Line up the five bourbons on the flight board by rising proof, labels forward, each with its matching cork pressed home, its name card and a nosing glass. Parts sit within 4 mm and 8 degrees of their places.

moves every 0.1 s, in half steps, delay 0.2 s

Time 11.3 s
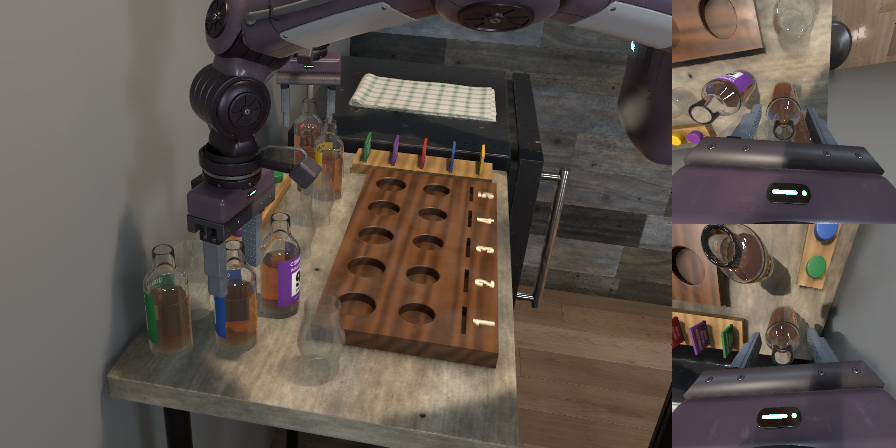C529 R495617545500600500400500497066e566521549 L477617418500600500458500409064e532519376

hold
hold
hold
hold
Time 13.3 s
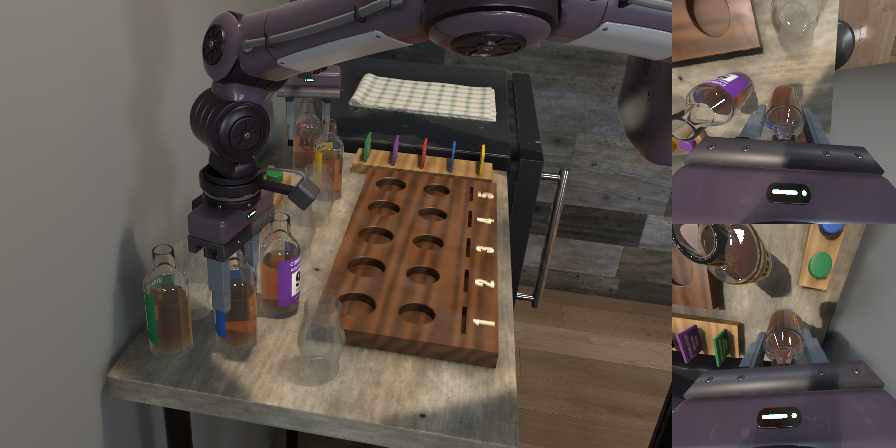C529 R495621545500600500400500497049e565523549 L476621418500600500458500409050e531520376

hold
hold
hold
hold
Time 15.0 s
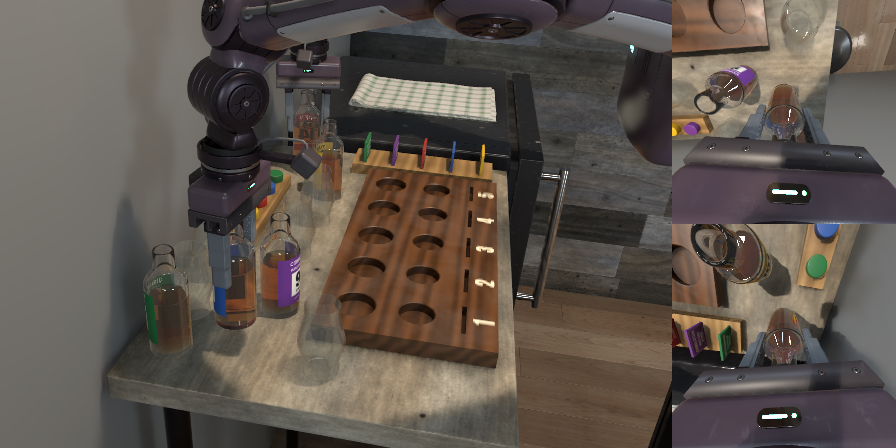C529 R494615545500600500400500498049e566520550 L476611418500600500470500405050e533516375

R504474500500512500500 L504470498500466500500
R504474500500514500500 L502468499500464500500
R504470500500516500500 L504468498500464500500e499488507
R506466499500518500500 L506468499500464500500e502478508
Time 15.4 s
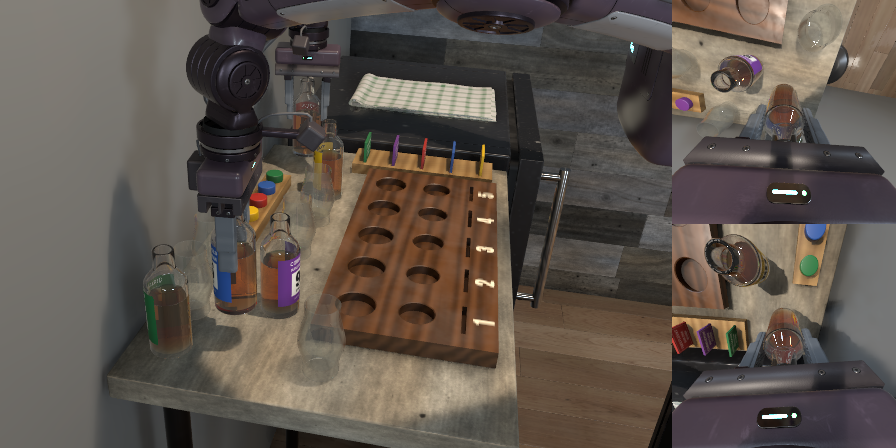C529 R495610545500600500400500507049e567518550 L477605418500600500496500400050e533515374

R506466499500520500500 L509470500500464500500e502484508
R510466497500522500500 L509474500500464500500e502492508
R512468497500522500500 L509476500500464500500e504486507
R513472496500522500500 L513478500500464500500e504484507
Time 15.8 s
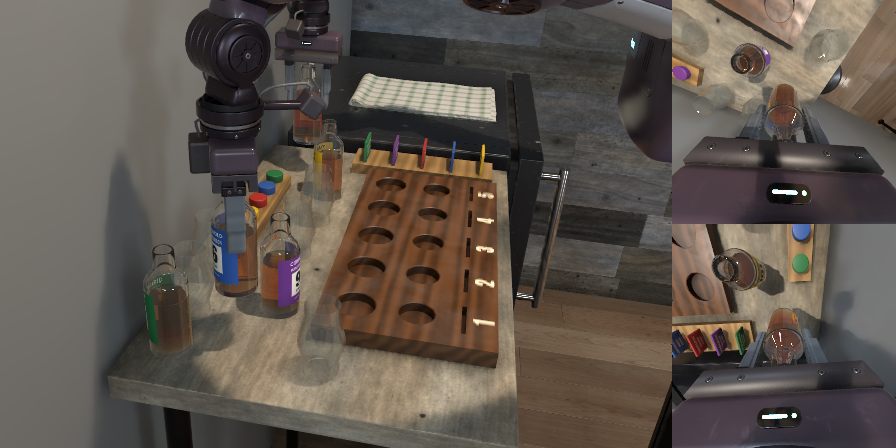C529 R495603545500600500402500521049e568515551 L477599419500600500524500403050e534511373

R517476494500522500500 L516480501500464500500e504486503
R522478494500520500500e508486503 L518482500500464500500e504486503
R525482492500520500500e511482504 L520484499500464500500e505488502
R529486490500522500500e512488507 L522484500500464500500
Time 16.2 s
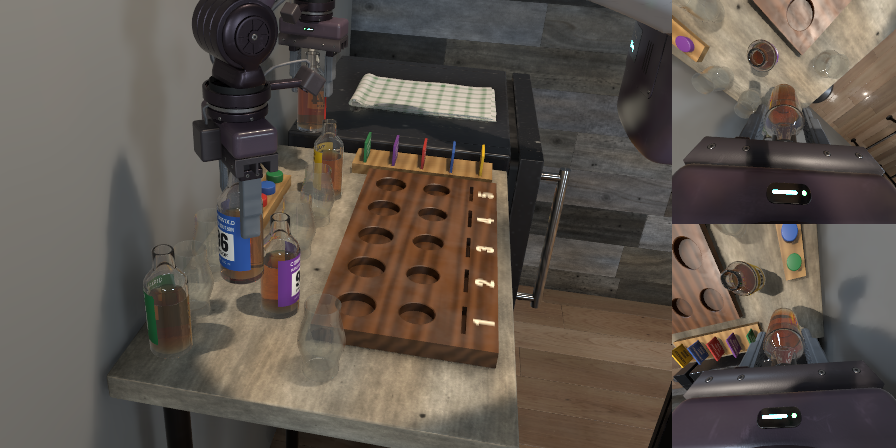C529 R498598544500600500408500540049e571512553 L480595419500600500553500415050e536507372

R531488490500522500500e512494512 L524486499500464500500
R531490490500522500500e513492509 L525490501500464500500e504490498
R533494490500522500500e515490508 L530494501500464500500e505492497
R537496489500522500500e516494510 L531494500500464500500e504500494
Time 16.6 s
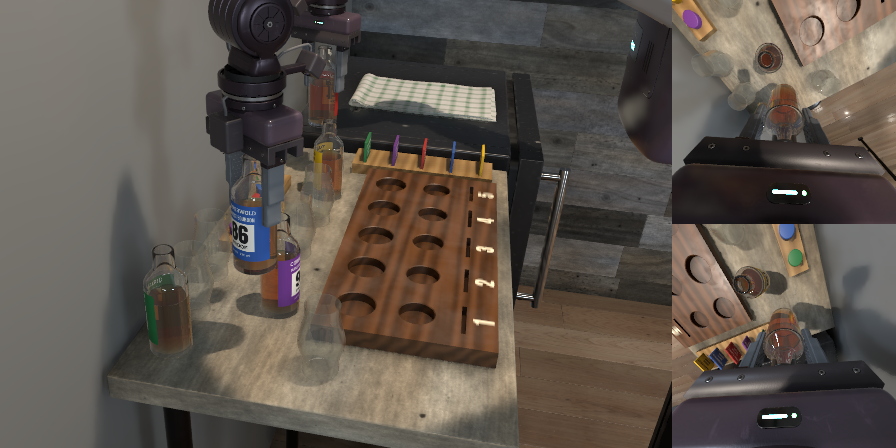C529 R504595542500600500416500555049e576509557 L484592419500600500575500434050e538505369

R535498485500520500500e515500513 L532494502500462500500e504500494
R534500483500520500500e512504512 L530496503500462500500e504490498
R534500483499522498500 L530496503500464500500e504492498
R533498482499522498500 L530496503500464500500e502500495
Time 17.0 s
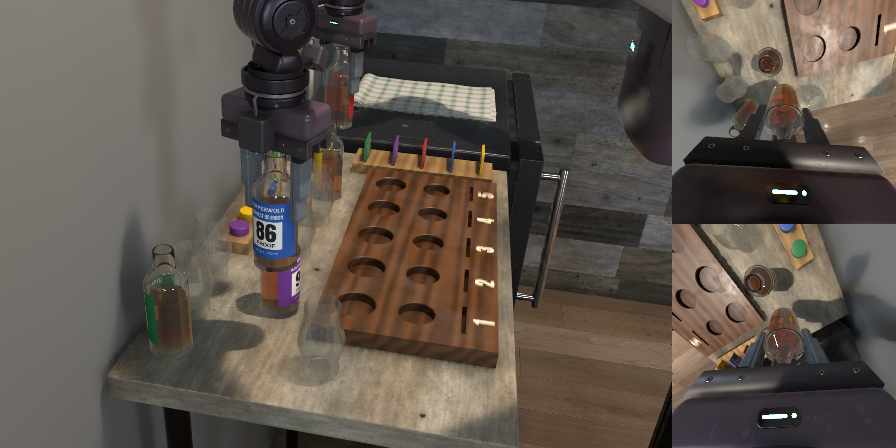C529 R511596539500600501426499568049e581508561 L491592420500600500591500458050e540504366

R532498480500522500500e510496506 L531498505500464500500e501506493
R531500481500522500500e511490504 L533500504500464500500e500504496
R531502481500520500500e508494503 L530500503500464500500e504492500
R530502479500520500500e507500505 L528498507500464500500e504490503
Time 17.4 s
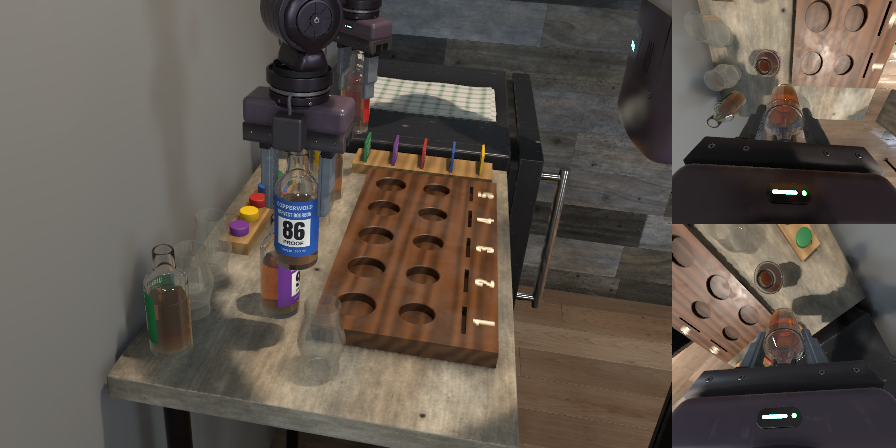C529 R517596536500600500438500578049e584507563 L496592421500600500598500481050e541504364

R527502478500522500500e504504505 L529500508500464500500e499500503
R526502476500522500500 L529502508500464500500e497506499
R527504473500522500500 L529506508500464500500e496508502
R525504474500522500500 L525508510500464500500e495508503
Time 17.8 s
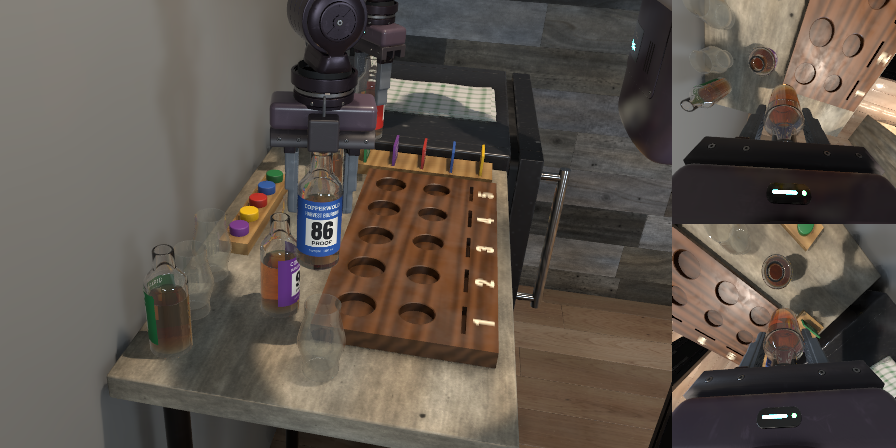C529 R524597530500600500453500588049e586508565 L503593423499600500599501513050e542503363

R525506474500522500500 L526508512502464499500e492510506
R524508473498520501500 L524510513502464499500
R524510475498520501500 L522512514500462500500
R521510479500522500500 L522512514500464500500
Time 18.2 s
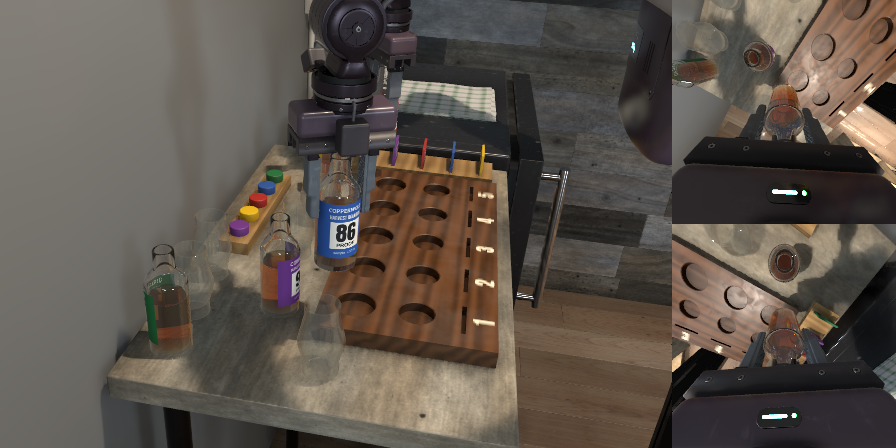C529 R528599526500600500467500594049e587509566 L507595425500600500593500537050e541505362

R516512483500520500500 L520512513500464500500
R513514485500518500500 L519514511500464500500
R508516489499516498500 L518516509500464500500
R506516495500514500500 L512518507500464500500
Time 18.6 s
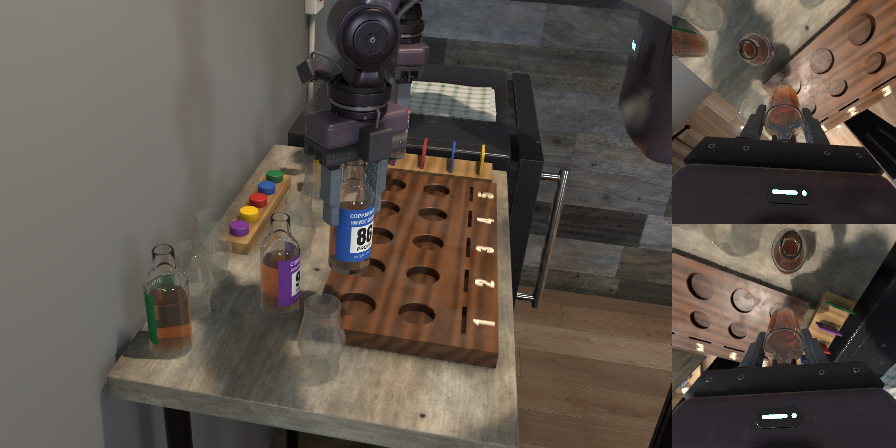C529 R532603521500600500484500599049e586511566 L512599429500600500577500564050e539508363

R504516498500514500500 L509520505500464500500e491510509
R502516499500512500500 L507522501500464500500e493510508
R502516499500510500500 L504522500500468500500
R504516500500508500500 L502520499501472502500
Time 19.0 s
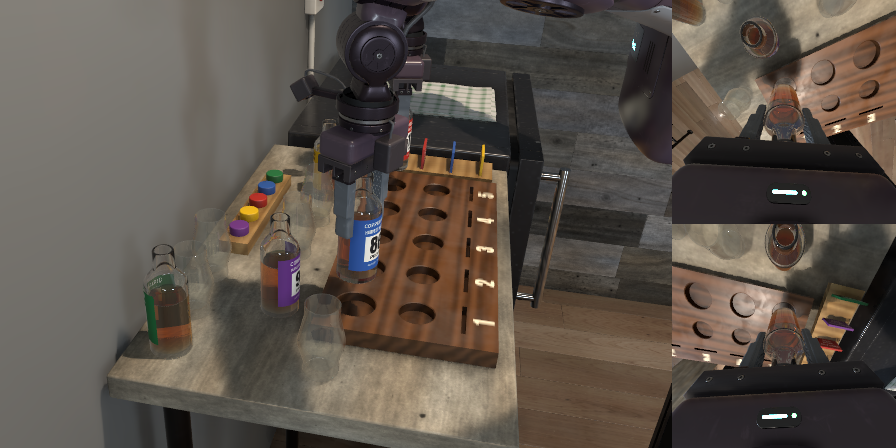C529 R533607520501600500494500600049e585513566 L513603430500600499559501581050e538511364

R502514499501506502500 L500516500501476502500
R502514499501504502500 L502514499500482500500
R503512496 L502516499500488500500
R503510496 L504520498500492500500
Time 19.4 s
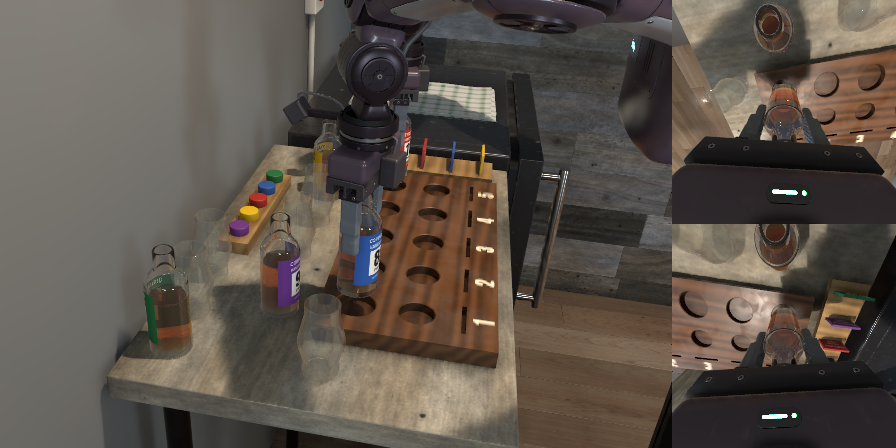C529 R532611520500600500499500600049e584516566 L513609430500600499539501592050e537514365

R504504498 L504516498
R504500500 L504510498
hold
R502498499
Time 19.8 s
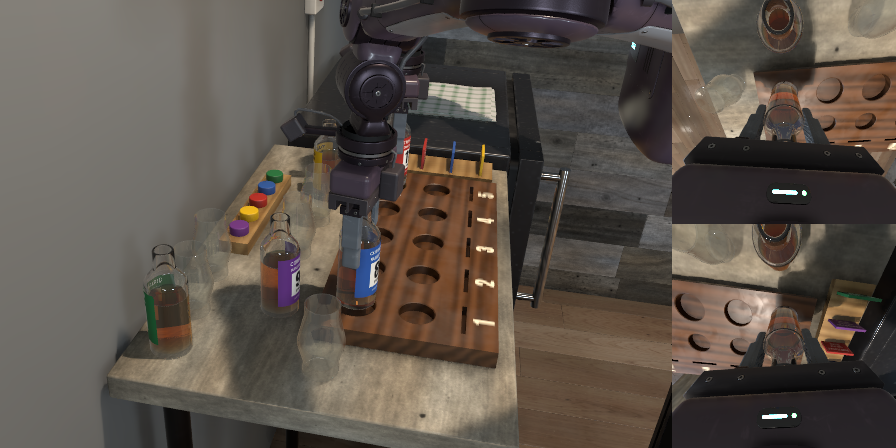C529 R533613520500600500499500600049e584517566 L513612430500600499536501593050e536516365

hold
hold
R502498499 L503498501500498500500
R502500499 L503500501
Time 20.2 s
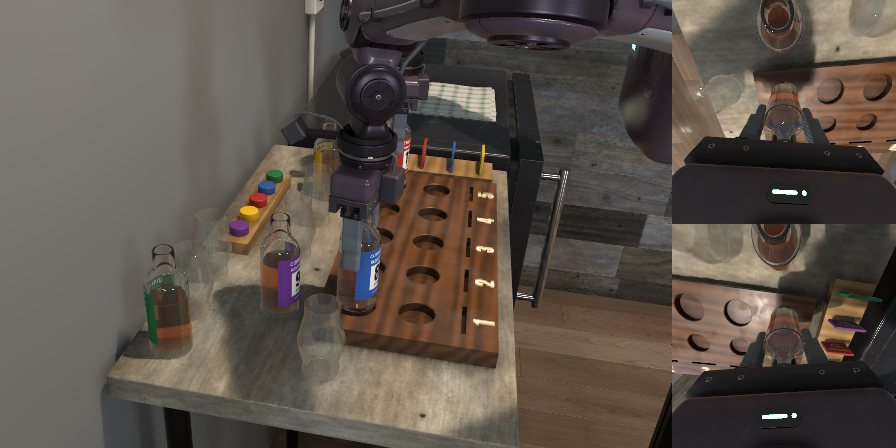C529 R533613520500600500499500600049e584517566 L513613430500600499536501593050e536516365

R503504501500502500500 L503504501
R503508501 L502508499
R502512499 L502512499
R504512498 L502512499
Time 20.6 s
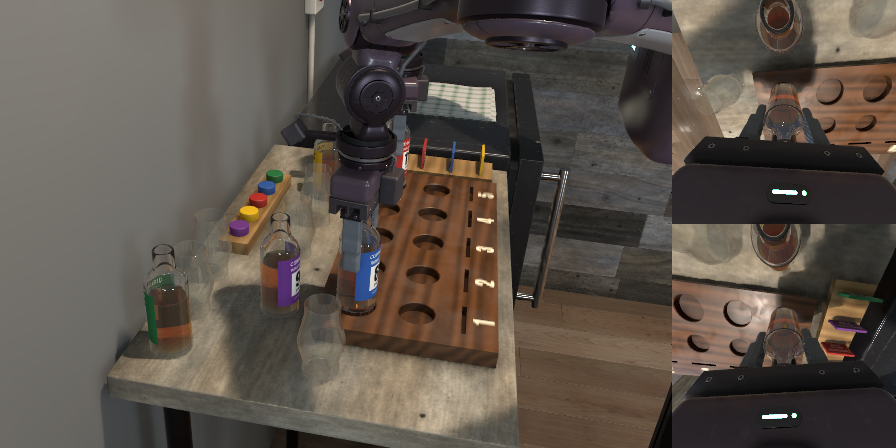C529 R532614520500600500500500600049e583517566 L513614430500600499535501594050e536517366

R504510498 L503510501
R504508500e493500495 L503508501
R503506501e493498495 L504506500
R502502499 L504502498
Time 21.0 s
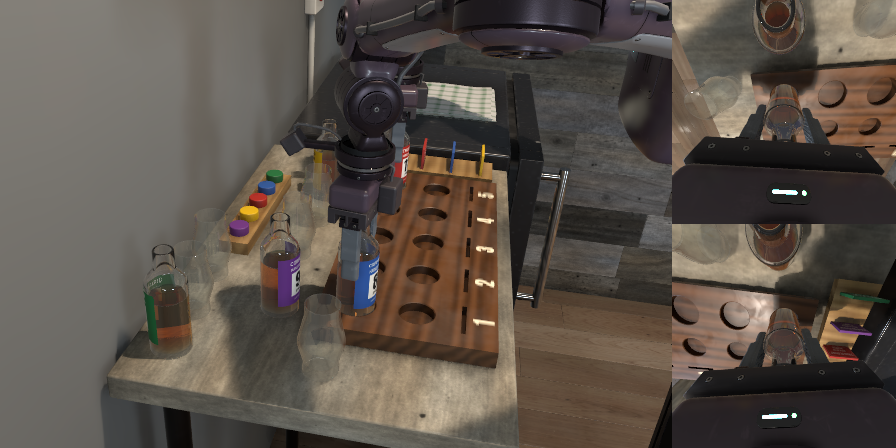C529 R533618520500600500500500600049e583518566 L513617431500600499535501594050e535519366

L504502498502500499500
hold
hold
R502504499500500500517 L503502501500500500516
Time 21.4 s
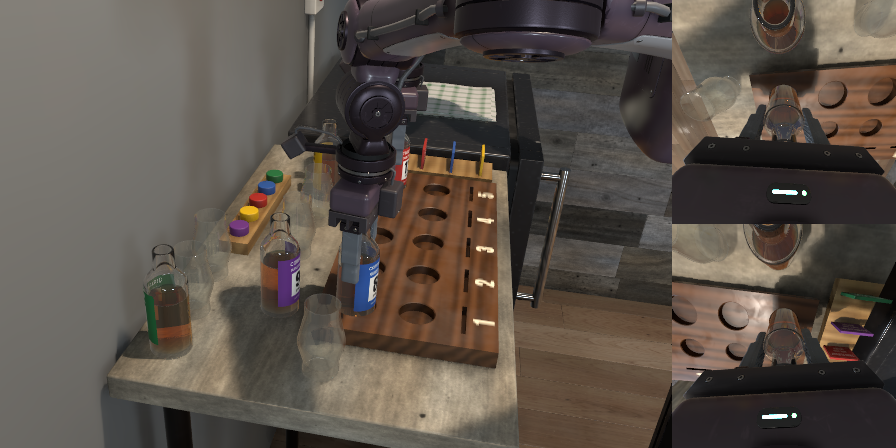C529 R533618520500600500500500600049e582518566 L513617431500600500535500594050e535519366

hold
hold
hold
L504502498
